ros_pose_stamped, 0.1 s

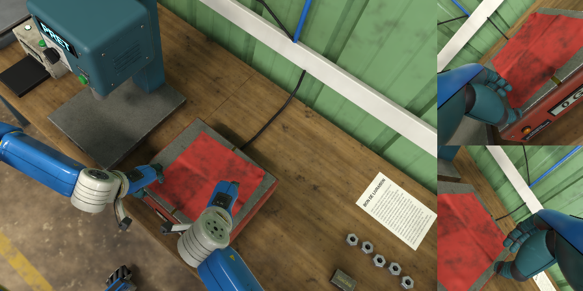R 551 -89 118, 18 -3 -98, 93 33 16, 28, tips 15 25 124, 21 68 126, 4 68 125. L 467 98 38, 0 1 -100, -100 -1 0, 40, tips 16 -39 124, 21 -95 125, 4 -95 125. Base. Camera 305 -215 937, 39 26 -89, 65 -76 6
right_pose: {position: {x: 0.5507, y: -0.0892, z: 0.1183}, orientation: {x: 0.578, y: 0.811, z: 0.040, w: 0.084}}
right_gripper: {position: 0.0281}
right_thumb: {thumb_x: 0.0155, thumb_y: 0.0253, thumb_z: 0.1244}
right_index: {index_x: 0.0209, index_y: 0.0685, index_z: 0.1257}
right_middle: {middle_x: 0.0041, middle_y: 0.0683, middle_z: 0.1251}
left_pose: {position: {x: 0.4670, y: 0.0982, z: 0.0380}, orientation: {x: -0.709, y: 0.705, z: 0.001, w: 0.003}}
left_gripper: {position: 0.0404}
left_thumb: {thumb_x: 0.0157, thumb_y: -0.0394, thumb_z: 0.1243}
left_index: {index_x: 0.0207, index_y: -0.0948, index_z: 0.1254}
left_middle: {middle_x: 0.0040, middle_y: -0.0947, middle_z: 0.1254}
base: {forward: 0.0000, left: 0.0000, turn_left: 0.000}

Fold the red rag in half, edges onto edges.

right_pose: {position: {x: 0.5287, y: -0.1014, z: 0.1036}, orientation: {x: 0.656, y: 0.755, z: 0.005, w: 0.018}}
right_gripper: {position: 0.0277}
right_thumb: {thumb_x: 0.0154, thumb_y: 0.0255, thumb_z: 0.1243}
right_index: {index_x: 0.0214, index_y: 0.0689, index_z: 0.1255}
right_middle: {middle_x: 0.0041, middle_y: 0.0685, middle_z: 0.1252}
left_pose: {position: {x: 0.4664, y: 0.0981, z: 0.0374}, orientation: {x: -0.709, y: 0.705, z: 0.001, w: 0.003}}
left_gripper: {position: 0.0406}
left_middle: {middle_x: 0.0041, middle_y: -0.0952, middle_z: 0.1251}
